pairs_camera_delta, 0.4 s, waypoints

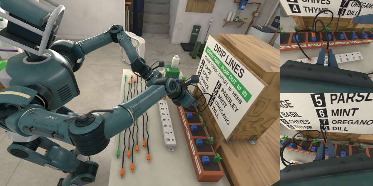R 243 40 678, 73 32 61, 35 59 -73, 11. L 145 -6 801, 73 63 26, -29 63 -72, 11. Base. Camera 1435, 6 -77 -64

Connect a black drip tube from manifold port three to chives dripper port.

R: position x=-2 y=+21 z=+19 rotation rx=+1.7 ry=+1.9 rz=+0.1 grip=-11 | L: position x=-3 y=+38 z=+27 rotation rx=-3.0 ry=-0.2 rz=-3.2 grip=-11 | base forward=+0 left=+0 turn_left=+0.0
